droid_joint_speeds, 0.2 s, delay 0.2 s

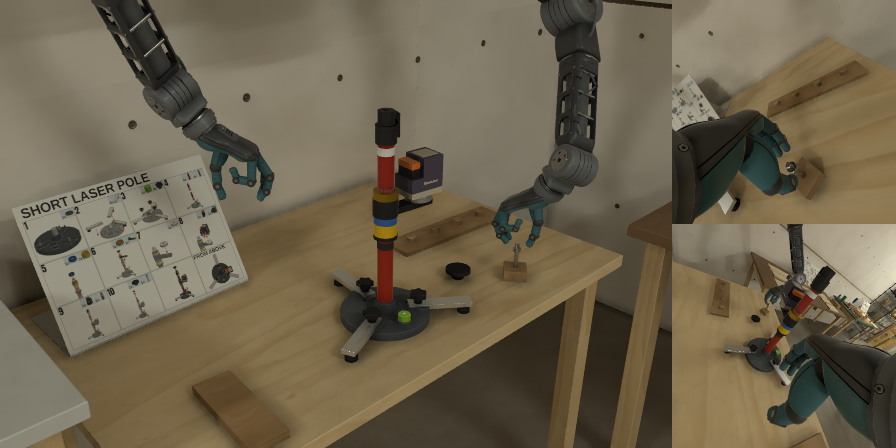R joints -26 96 -76 122 -100 -34 129, 29 -356 294, 0 0 -100, 62 78 0, 57, tips 15 11 124, 24 82 125, 7 83 125, -10 40 66. L joints 30 31 -90 65 85 -65 -134, 244 202 94, 0 0 -100, 96 28 0, 35, tips 15 -21 124, 23 -72 125, 6 -71 125, -10 -40 66. Torso joints 635. Base. Camera 1109 -988 805, -71 56 -42, 63 78 -2

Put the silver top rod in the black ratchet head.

[0.00, 0.01, 0.00, 0.00, 0.00, 0.00, 0.01, 0.41, 0.000, 0.000, 0.000, 0.000, 0.000, 0.000, 0.000, 0.000, 0.000, 0.000, 0.000, 0.000, -0.06, -0.23, 0.04, -0.43, 0.04, 0.03, -0.23, 0.72, 0.000, -0.012, 0.000, -0.004, 0.012, 0.000, 0.000, 0.015, 0.000, 0.000, 0.000, 0.000, 0.000, 0.000, 0.000, 0.00]
